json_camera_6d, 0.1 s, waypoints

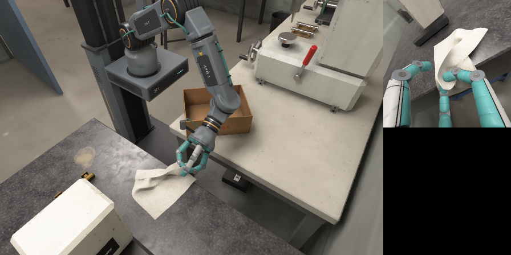R -23 133 760, -52 85 -12, -7 10 99, 23, tips 0 -43 147, 6 -4 131, -7 -3 131. Camera 771, -3 -68 -73
{"arm": {"position": [-0.023, 0.133, 0.760], "rotation": [-0.852, -0.523, -0.007, -0.068, 0.097, 0.993], "gripper": 0.023, "thumb": [0.000, -0.043, 0.147], "index": [0.006, -0.004, 0.131], "middle": [-0.007, -0.003, 0.131]}}

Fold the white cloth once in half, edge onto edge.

{"arm": {"position": [-0.017, 0.138, 0.759], "rotation": [-0.850, -0.525, -0.044, -0.101, 0.080, 0.992], "gripper": 0.024, "thumb": [0.000, -0.043, 0.147], "index": [-0.008, -0.004, 0.122], "middle": [0.007, -0.004, 0.123]}}
